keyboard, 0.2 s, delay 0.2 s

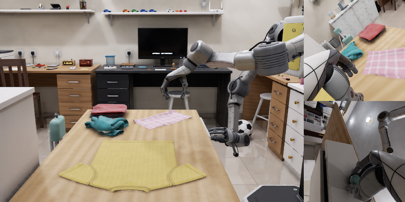R 294 553 1482, -100 2 2, -3 -64 -77, 5, tips 17 39 132, 25 62 133, 5 59 132, -11 63 131. L 104 298 1323, 0 100 0, 98 0 -18, 49, tips 13 -18 134, 25 -83 136, 6 -84 135, -11 -84 131. Base. Camera 1222, 0 24 97, 100 0 0

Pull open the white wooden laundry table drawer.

R> d13 x5 index 0 1 1
